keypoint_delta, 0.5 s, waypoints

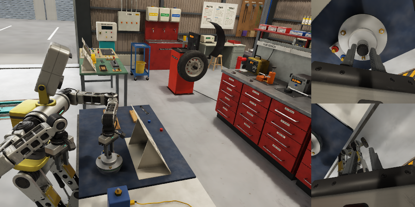R -358 654 758, 0 100 0, -39 0 -92, 29. L -212 774 1019, 0 100 0, -50 0 -86, 34. Base. Camera 886, 3 41 91, 100 -6 0

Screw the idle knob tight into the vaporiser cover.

R500500500 L499500501551500498451500503 B500500500
